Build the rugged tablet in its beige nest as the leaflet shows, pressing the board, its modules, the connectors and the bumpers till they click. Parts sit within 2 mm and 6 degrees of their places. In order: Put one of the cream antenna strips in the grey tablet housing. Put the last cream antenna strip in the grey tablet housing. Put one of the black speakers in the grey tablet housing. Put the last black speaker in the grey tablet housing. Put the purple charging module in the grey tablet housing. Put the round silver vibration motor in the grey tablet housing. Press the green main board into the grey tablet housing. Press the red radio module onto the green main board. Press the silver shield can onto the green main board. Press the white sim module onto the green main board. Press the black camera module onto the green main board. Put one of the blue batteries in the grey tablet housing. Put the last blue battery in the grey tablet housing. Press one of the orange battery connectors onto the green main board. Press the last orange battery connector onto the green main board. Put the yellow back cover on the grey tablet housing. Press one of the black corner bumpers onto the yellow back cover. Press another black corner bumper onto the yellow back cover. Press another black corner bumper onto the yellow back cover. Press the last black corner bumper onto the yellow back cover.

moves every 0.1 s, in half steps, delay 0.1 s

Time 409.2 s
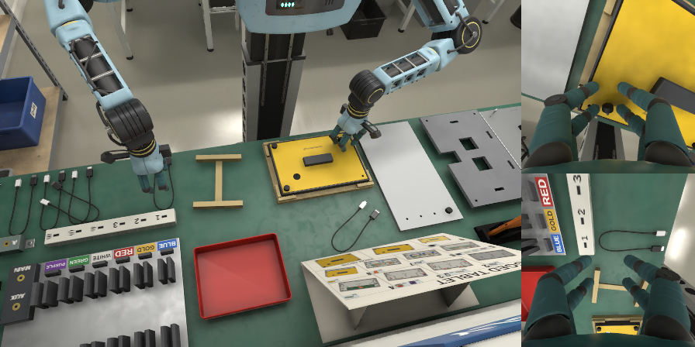C559 R446674348500600501478499598042t519470631i519529631m481529631r481471631e409590408 L577696398502600498419500441024t519520631i519480631m481480631r481520631e640630440

Lt500495500i500506500m500504500r500495500
hold
Lt500495500m500504500r500495500
Lt500495500i500506500m500504500r500495500
Lt500495500i500506500m500504500r500495500
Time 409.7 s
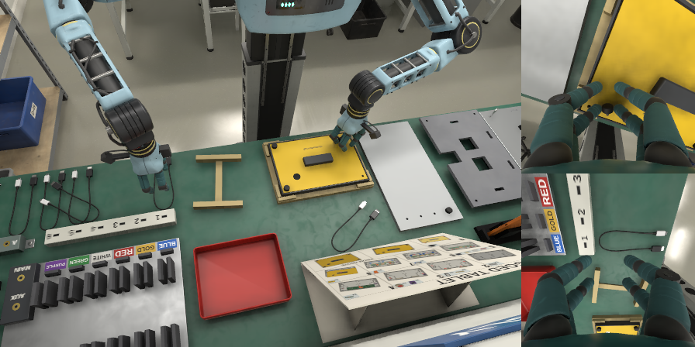C559 R446674348500600501478499598042t519470631i519529631m481529631r481471631e409590408 L577696398502600497419500441014t519515631i519485631m481483631r481516631e640630440

Lt500495500i500506500m500499500r500499500
Lt500495500i500506500m500499500r500501500
Lt500495500i500506500
Lt500495500
Lt500499499i500504498m500505499r500494498
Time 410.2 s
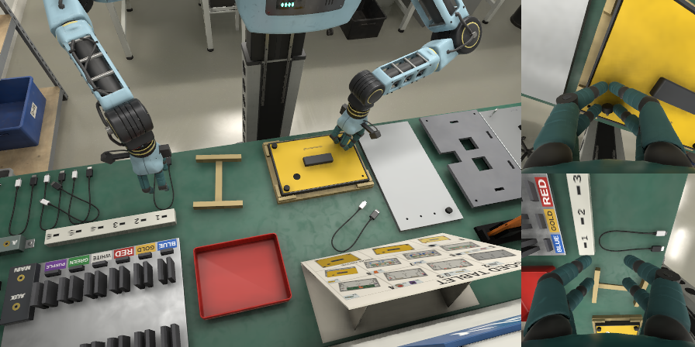C559 R446674348500600501478499598042t519470631i519529631m481529631r481471631e409590408 L577696398502600497419500441000t519508631i519492631m481483631r481515632e640630440

Lt500494497i500510495m500511496r500487496
Lt500491495i500515492m500516494r500483493
Li500515492m500517493r500483493
Lt500491496m500516494
Lm500516494
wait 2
L502496501
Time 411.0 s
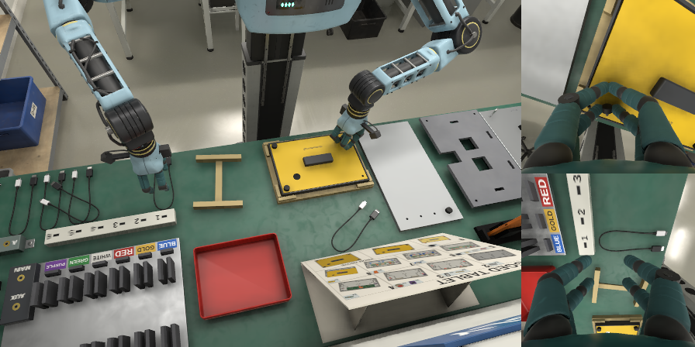C559 R446674348500600501478499598042t519470631i519529631m481529631r481471631e409590408 L577696398502600497419500441000t519506630i519495631m481485631r481513631e640630440

L502494501
L502488501
L501484503500502500500
L499478502500510500500
L498476499500520500500
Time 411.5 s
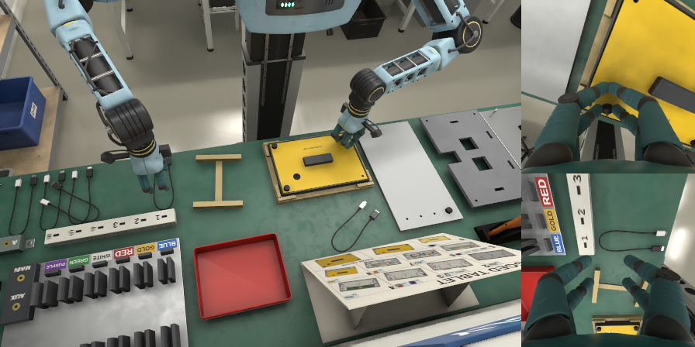C559 R446674348500600501478499598042t519470631i519529631m481529631r481471631e409590408 L577694398502600497419500442000t519506630i519495631m481485631r481513631e640629440

L498476492500530500500
L500478488500536500500
L501484491500530500500
hold
hold
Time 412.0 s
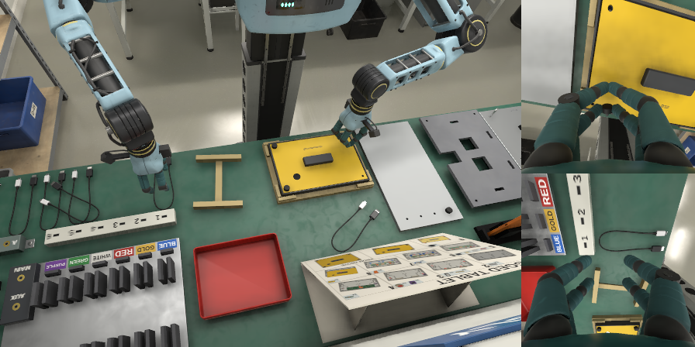C559 R446674348500600501478499598042t519470631i519529631m481529631r481471631e409590408 L577690396502600497409500459000t519506630i519495631m481485631r481513631e641627437

hold
hold
L500500500499502502500
L500500500499504502500
L501498498500508500500
L502498497498514499500
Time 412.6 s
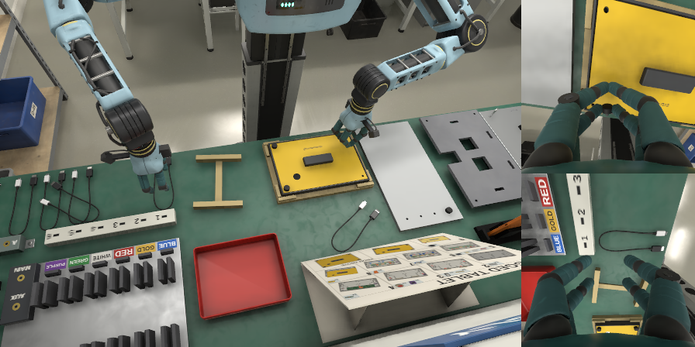C559 R446674348500600501478499598042t519470631i519529631m481529631r481471631e409590408 L577690396501600497407500462000t519506630i519495631m481485631r481513631e641627437

L501498494498520499500
L502500489500524500500
L501500487500528500500
L502500485497532501500
L502498485491534499500
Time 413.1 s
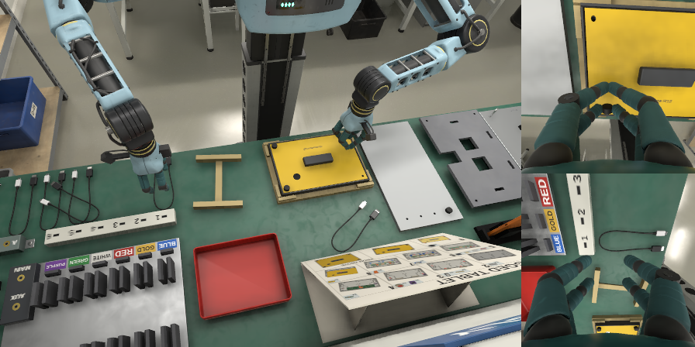C559 R446674348500600501478499598042t519470631i519529631m481529631r481471631e409590408 L577690393501600497403500477000t519506630i519495631m481485631r481513631e641626435

L504498486489534498500
L504496486485534498500
L504496486484532500500
L504496486481532501500
L505496487480532502500
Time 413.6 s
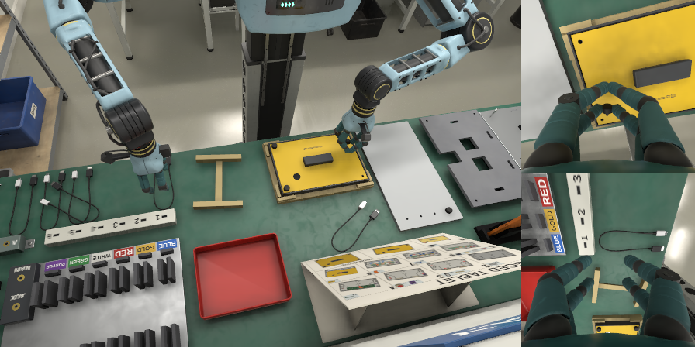C559 R446674348500600501478499598042t519470631i519529631m481529631r481471631e409590408 L577689389500599487400500502000t519506630i519495631m481485631r481513631e642624435

L505496487480532502500
L505498487479532504500
L508498486478530506500
L508496486478530506500
L507496488477530507500
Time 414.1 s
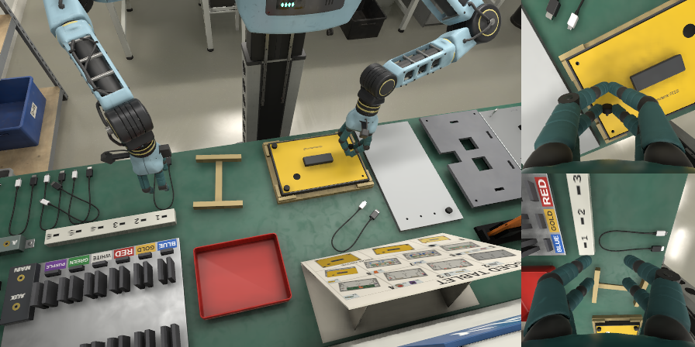C559 R446674348500600501478499598042t519470631i519529631m481529631r481471631e409590408 L578689386493596474403500525000t519506630i519495631m481485631r481513631e646621438

L507496488477530507500
L510498487476528509500
L510496487475528511500
L510496487477526512500
L511496485476526514500
